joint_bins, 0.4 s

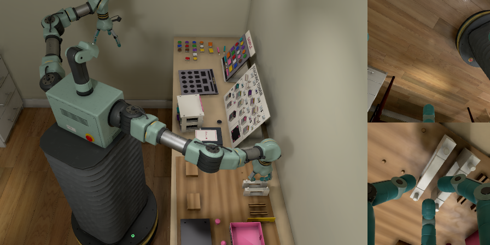R joints 78 98 -94 63 -102 89 -93, 245 -754 106, 7 5 -100, -86 -51 -9, 29, tips 0 -26 145, 18 10 144, -18 10 144. L joints 110 44 -98 75 -120 123 -101, 560 327 309, 0 0 -100, 0 -100 0, 142, tips 0 82 147, 71 -41 147, -71 -41 147. Torso joints 359. Base. Camera -667 -823 1391, 60 31 -74, 48 -88 2

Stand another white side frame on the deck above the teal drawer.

127 128 127 127 131 125 128 67 128 124 130 137 133 131 119 133 131 128 128 128 128 128 128 128 255 128 128 128 128 128 128 128 128 128 128 128 128 128
